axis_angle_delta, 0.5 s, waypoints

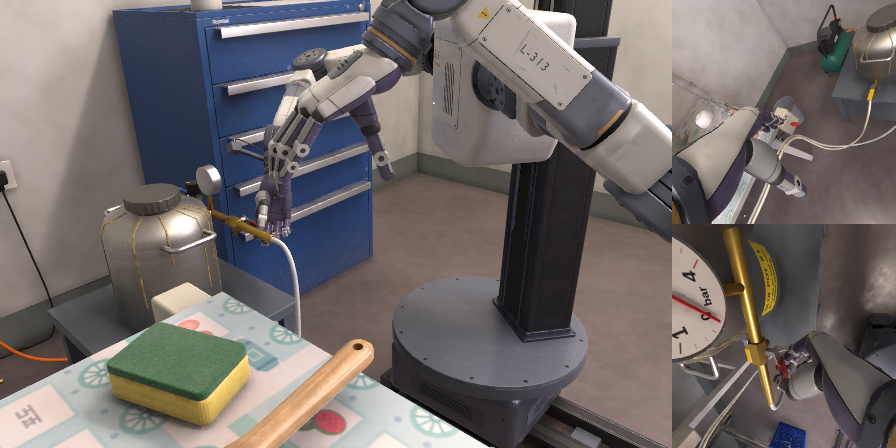R 516 40 157, 15 97 -20, 17 -22 -96, 8, tips 16 37 123, 21 58 125, 4 63 125, -12 55 122, -28 56 109. L 413 474 418, 0 0 -100, -100 0 0, 96, tips 15 12 123, 21 -106 124, 4 -106 125, -13 -107 122, -28 -104 102. Base. Camera 482 1045 621, -11 -90 -42, -99 13 -4

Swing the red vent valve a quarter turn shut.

right position: -0.2 0.2 0.6; rotation: 0.79 0.61 0.02 4.3; gripper: 0.0; thumb: 0.2 1.6 -0.6; index: 0.0 -1.0 -0.4; middle: 0.0 -0.9 -0.3; ring: 0.0 -0.1 0.0; little: 0.0 -0.1 0.0
left position: -0.1 0.0 0.0
base: 0.0 0.0 0.0
